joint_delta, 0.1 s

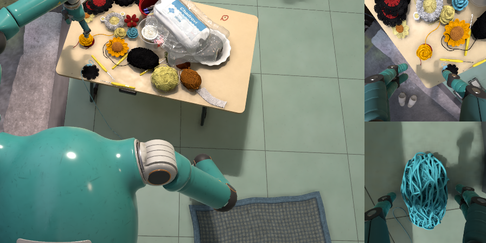R joints 22 49 -21 78 41 -41 -156, 272 -435 28, 0 0 -100, -99 13 0, 120, tips 0 -69 146, 12 68 147, -12 68 147. L joints 131 40 -77 60 -92 88 -85, 710 60 485, 0 0 -100, -70 -72 0, 69, tips 0 44 146, 12 -42 147, -12 -43 147. Torso joints 54. Camera -155 -209 1877, 34 -8 -94, 1 -100 9

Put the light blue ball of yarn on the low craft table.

R499499500500498500502499t500501500i500499500m500499500 L500500500500500500500501t500500500i500500500m500500500
